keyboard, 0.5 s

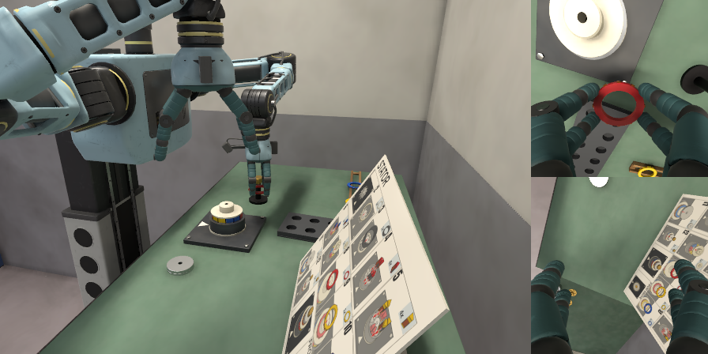R -84 131 481, 0 100 0, 97 0 25, 112, tips 19 -66 131, 19 66 131, -19 66 131, -19 -66 131. L -16 342 839, 1 100 0, -8 0 100, 39, tips 19 27 131, 19 -29 131, -19 -30 131, -19 29 131. Base. Camera 451, 0 35 94, 100 0 0

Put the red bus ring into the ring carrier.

R> s1 L> a53 f13 s30 e12 x15
